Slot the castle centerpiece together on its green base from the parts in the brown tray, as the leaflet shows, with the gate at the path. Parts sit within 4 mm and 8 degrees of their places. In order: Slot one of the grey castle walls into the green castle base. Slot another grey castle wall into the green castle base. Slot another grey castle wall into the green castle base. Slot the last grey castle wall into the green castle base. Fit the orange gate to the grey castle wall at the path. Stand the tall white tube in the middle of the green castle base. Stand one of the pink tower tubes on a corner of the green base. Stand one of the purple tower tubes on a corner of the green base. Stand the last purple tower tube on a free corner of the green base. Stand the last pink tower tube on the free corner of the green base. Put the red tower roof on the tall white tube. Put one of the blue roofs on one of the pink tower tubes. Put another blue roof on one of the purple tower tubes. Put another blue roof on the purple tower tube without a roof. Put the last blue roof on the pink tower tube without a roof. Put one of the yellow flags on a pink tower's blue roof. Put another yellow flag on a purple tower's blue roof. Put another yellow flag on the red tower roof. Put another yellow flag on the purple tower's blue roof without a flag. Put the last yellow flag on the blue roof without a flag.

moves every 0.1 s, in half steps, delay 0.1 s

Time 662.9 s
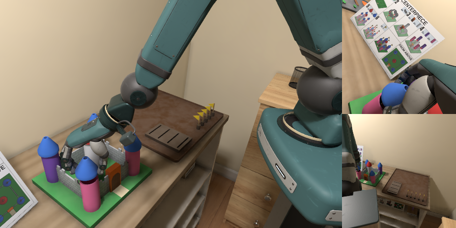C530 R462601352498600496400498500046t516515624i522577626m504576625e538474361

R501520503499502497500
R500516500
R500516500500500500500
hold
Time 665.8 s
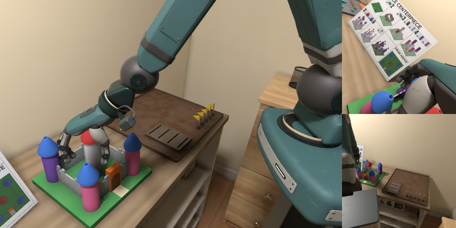C530 R463592352499600495400499501065t516502625i520593626m504571619e544470361

Rt500489498i497510498m503481463
Ri498504499m502493478
Rm500499492
Rm500499497
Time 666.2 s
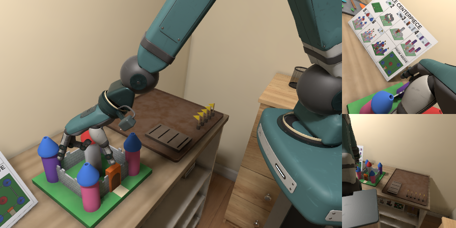C530 R463592352499600495400499501071t516488623i516606624m507544576e544470361

R503498504501500498500t500510501i500495501
R514486521506494492500t500516501i500489501
R528474542515488485500t500515501i500486501m500500499
R547468566523480474500t500512500i500487500
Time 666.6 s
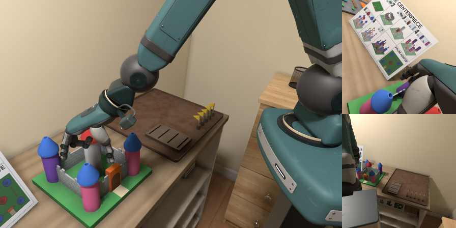C530 R465591355503600499400503498054t516500624i515596625m506543575e548468362

R560472584525474466500t500513500i500487500
R567472599524470459500t500514500i500487500
R571472608522466455500t500512500i500487500
R574474612516464454500t500510500i500488500
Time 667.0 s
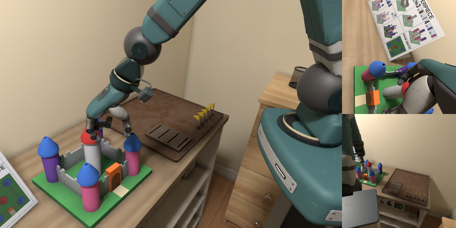C530 R478584373525595518406528482030t516516625i515579625m506543574e555464368

R574480612508466455500t500508500i500488500
R575494615501466455500t500508500i500495500
R575512615494468456500t500503500i500495500
R574532612488470459500t500503500
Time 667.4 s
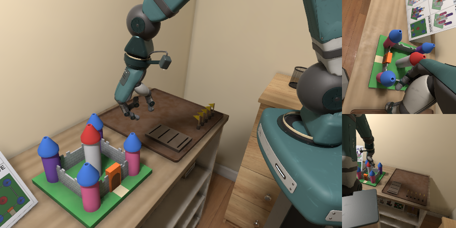C530 R494581395547583531426556462015t516526625i515568625m506543574e554465376

R574548608481472463500t500503499i500495499
R573554605475474466500t499500500i500499500
R573556602469476470500t500501500
R571558601464478474500
